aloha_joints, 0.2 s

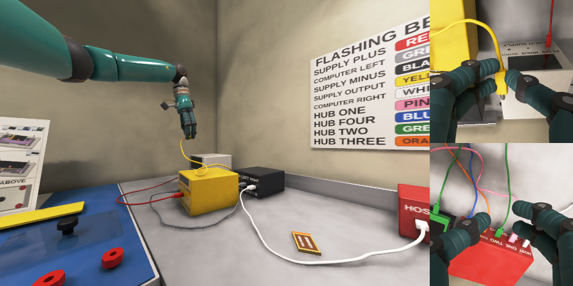R joints 119 74 -68 111 110 -100 -36, 447 -194 214, 0 0 -100, -21 98 0, 21, tips 0 -19 146, 12 19 147, -12 19 147. L joints 110 90 -70 74 -76 93 76, 562 460 219, 16 -9 -98, 43 90 -1, 4, tips 0 11 145, 12 -9 146, -12 -11 146. Torso joints 408. Base. Head 36 0. Camera 172 53 189, 81 59 0, 59 -81 0
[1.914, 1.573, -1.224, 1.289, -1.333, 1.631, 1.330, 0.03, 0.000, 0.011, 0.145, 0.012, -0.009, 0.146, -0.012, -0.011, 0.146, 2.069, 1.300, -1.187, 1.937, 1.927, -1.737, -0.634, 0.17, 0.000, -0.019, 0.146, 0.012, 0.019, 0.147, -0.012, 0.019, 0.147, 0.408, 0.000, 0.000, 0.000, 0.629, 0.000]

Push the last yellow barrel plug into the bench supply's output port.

[1.867, 1.536, -1.246, 1.253, -1.333, 1.631, 1.320, 0.00, 0.000, -0.006, 0.136, 0.012, 0.003, 0.141, -0.012, 0.003, 0.141, 2.069, 1.300, -1.188, 1.936, 1.927, -1.737, -0.634, 0.17, 0.000, -0.019, 0.146, 0.012, 0.018, 0.147, -0.012, 0.018, 0.147, 0.408, 0.000, 0.000, 0.000, 0.627, 0.000]
